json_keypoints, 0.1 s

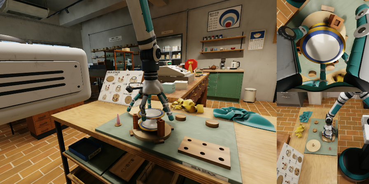R 518 -25 106, 0 0 -100, 100 1 0, 114, tips 0 -67 146, 103 -33 137, 38 52 146, -37 51 147, -101 -33 138. Base. Camera 40 -279 325, 81 54 -22, 55 -84 -4
{"arm": {"points": [517.3, -24.7, 226.5, 450.8, -25.5, 106.4, 584.3, -24.7, 106.6], "thumb": [0.0, -66.8, 146.4], "index": [102.7, -33.1, 136.7], "middle": [37.9, 52.1, 146.4], "ring": [-37.0, 51.2, 146.5], "little": [-100.8, -32.7, 138.5]}, "base": [0.0, 0.0, 0.000]}

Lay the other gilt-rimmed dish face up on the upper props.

{"arm": {"points": [517.7, -26.2, 224.6, 458.5, -26.8, 104.6, 577.0, -26.1, 104.7], "thumb": [0.0, -55.5, 147.0], "index": [102.3, -33.4, 136.9], "middle": [33.8, 45.2, 146.5], "ring": [-32.4, 44.0, 146.5], "little": [-100.5, -32.5, 138.7]}, "base": [-0.1, 0.0, 0.000]}
